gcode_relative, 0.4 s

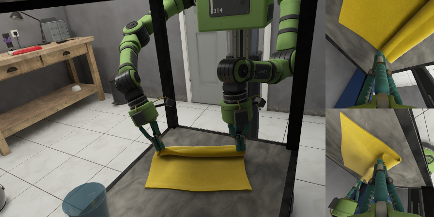R 583 -89 751, 7 41 -91, -6 -91 -42, 6. L 502 144 752, 7 11 -99, -3 -99 -11, 2. Camera 1084 297 1172, -74 -52 -42, -52 84 -14

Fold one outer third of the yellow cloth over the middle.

T1 G91 G1 X11.3 Y2.9 Z-7.2 A0.0 B-0.4 C0.9 S0.0
T2 G91 G1 X11.5 Y6.5 Z-8.3 A0.4 B3.5 C0.6 S0.0
